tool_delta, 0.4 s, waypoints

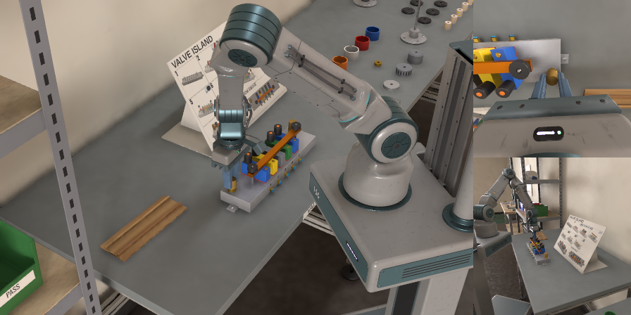R -13 1084 1294, 0 100 0, -52 0 -85, 23. Base. Camera 1148, 0 62 79, 100 0 0

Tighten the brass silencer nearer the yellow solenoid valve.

R499501498500500523477 B500500501
